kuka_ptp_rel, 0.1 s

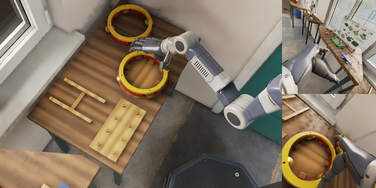R joints 32 15 5 81 14 -60 -25, 489 -431 80, 3 -1 -100, 97 -25 3, 96, tips 15 -36 106, 21 130 107, 4 130 108, -12 131 105, -31 125 83. L joints 8 -38 -3 142 -14 -37 81, 385 233 313, 78 -38 -51, -46 -89 -5, 96, tips 15 12 123, 21 -106 124, 4 -106 125, -13 -107 122, -28 -104 102. Torso joints 510. Base. Camera 425 204 1122, 5 -42 -91, -96 -26 7

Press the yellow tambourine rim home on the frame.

R: PTP_REL {A1 0.44, A2 -1.32, A3 0.37, A4 2.02, A5 2.20, A6 1.35, A7 -1.38}
